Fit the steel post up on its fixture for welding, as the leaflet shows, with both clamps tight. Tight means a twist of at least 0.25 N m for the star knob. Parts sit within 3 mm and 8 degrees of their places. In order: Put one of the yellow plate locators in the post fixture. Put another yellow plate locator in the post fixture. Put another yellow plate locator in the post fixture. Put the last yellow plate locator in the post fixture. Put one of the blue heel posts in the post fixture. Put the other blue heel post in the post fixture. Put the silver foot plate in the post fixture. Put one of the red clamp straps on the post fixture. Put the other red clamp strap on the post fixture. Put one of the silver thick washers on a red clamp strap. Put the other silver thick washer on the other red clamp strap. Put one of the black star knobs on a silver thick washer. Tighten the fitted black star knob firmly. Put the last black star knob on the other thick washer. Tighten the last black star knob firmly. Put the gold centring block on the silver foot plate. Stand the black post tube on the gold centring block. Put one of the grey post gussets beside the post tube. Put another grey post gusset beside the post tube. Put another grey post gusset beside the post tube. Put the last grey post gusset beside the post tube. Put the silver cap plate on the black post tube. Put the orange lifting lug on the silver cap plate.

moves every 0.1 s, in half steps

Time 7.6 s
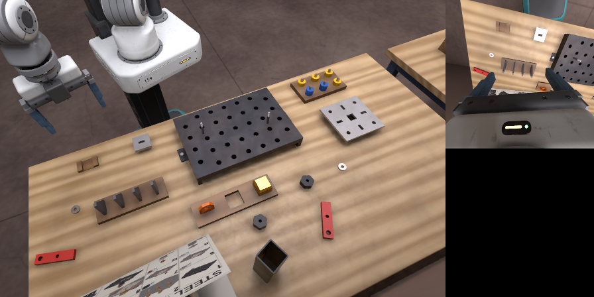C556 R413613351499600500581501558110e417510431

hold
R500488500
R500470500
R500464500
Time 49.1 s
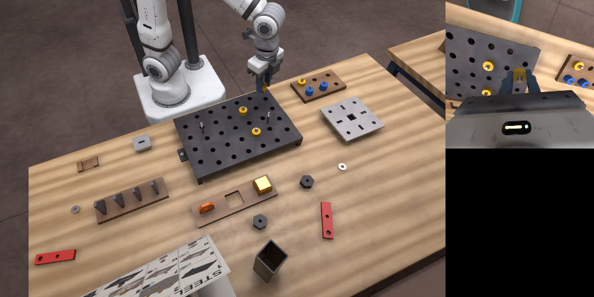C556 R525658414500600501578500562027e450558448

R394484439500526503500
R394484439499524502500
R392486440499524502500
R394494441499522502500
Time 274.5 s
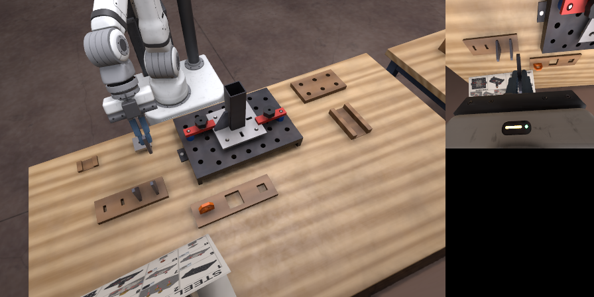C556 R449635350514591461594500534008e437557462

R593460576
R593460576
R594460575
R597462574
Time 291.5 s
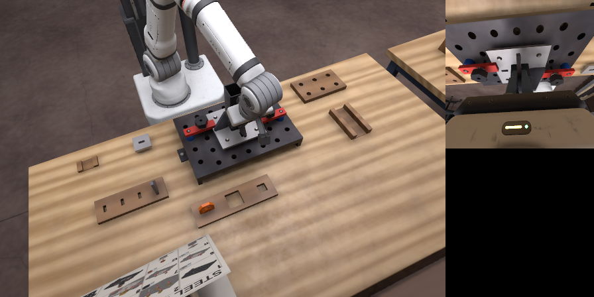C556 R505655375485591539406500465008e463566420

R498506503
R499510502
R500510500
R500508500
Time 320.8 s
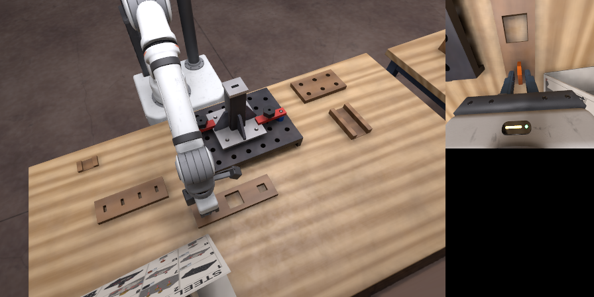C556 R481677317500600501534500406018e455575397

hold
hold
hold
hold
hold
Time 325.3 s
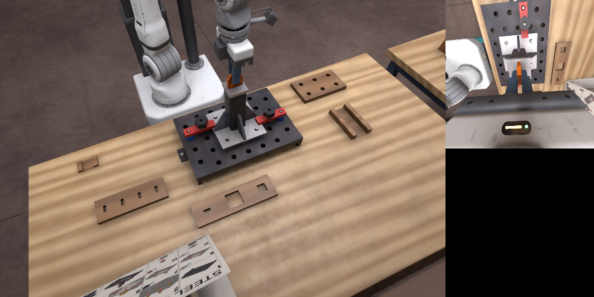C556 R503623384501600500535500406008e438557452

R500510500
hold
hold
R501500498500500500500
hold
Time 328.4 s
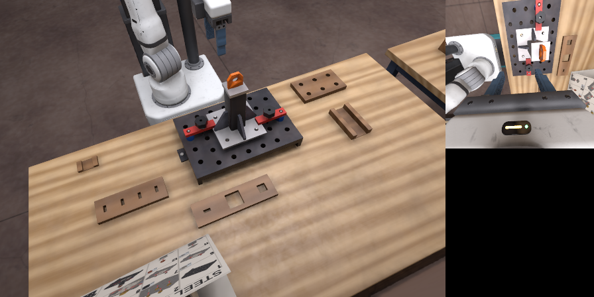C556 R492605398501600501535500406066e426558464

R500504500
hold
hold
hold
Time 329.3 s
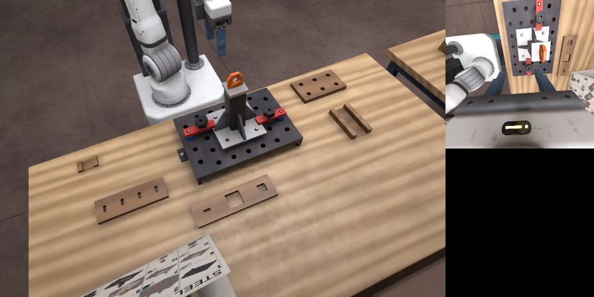C556 R492605398501600501535501406066e426558464

done
